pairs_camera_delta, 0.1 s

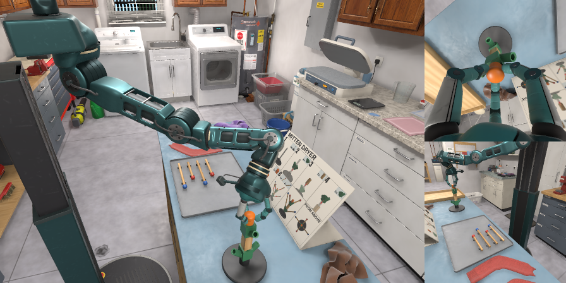R 113 224 773, -1 86 52, 67 -38 64, 28, tips 0 -22 152, 20 11 152, -19 11 152. Base. Camera 834, 1 -85 -52

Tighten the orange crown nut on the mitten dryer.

position x=+0 y=+0 z=+0 rotation rx=+0.1 ry=-0.1 rz=-0.1 grip=-6 thumb thumb_x=+0 thumb_y=+0 thumb_z=+0 index index_x=+0 index_y=+0 index_z=+0 middle middle_x=+0 middle_y=+0 middle_z=+0 | base forward=+0 left=+0 turn_left=+0.0
